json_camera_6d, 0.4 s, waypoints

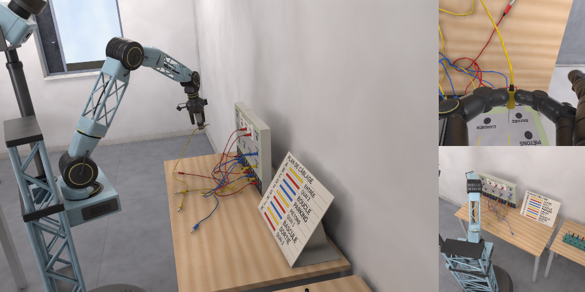R -104 -105 1961, 17 86 47, -19 -44 88, 6, tips 0 -16 158, 30 96 176, 0 13 161, -30 96 176. Base. Camera 888, -7 -93 -37
{"arm": {"position": [-0.104, -0.105, 1.961], "rotation": [-0.967, 0.241, -0.083, -0.186, -0.442, 0.877], "gripper": 0.006, "thumb": [0.000, -0.016, 0.158], "index": [0.030, 0.096, 0.176], "middle": [0.000, 0.013, 0.161], "ring": [-0.030, 0.096, 0.176]}, "base": [0.000, 0.000, 0.000]}

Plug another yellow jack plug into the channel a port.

{"arm": {"position": [-0.044, -0.042, 2.084], "rotation": [-0.960, 0.266, -0.092, -0.200, -0.413, 0.888], "gripper": 0.000, "thumb": [0.000, -0.002, 0.150], "index": [0.030, 0.095, 0.176], "middle": [0.000, -0.007, 0.148], "ring": [-0.030, 0.096, 0.176]}, "base": [0.000, 0.000, 0.000]}
